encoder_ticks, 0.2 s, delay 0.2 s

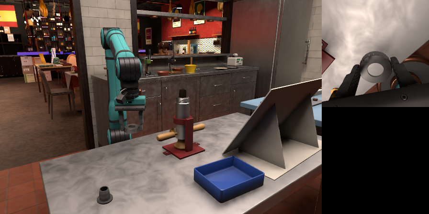R joints 20 -8 116 0 72 -162, 531 -168 84, 0 0 -100, -61 -79 0, 59. Base. Camera 1229 -555 380, -77 58 -26, 61 79 -1
2273,1956,3368,2050,2866,205,59,0,0,2048

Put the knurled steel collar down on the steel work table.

2281,1977,3432,2049,2783,227,49,0,0,2048
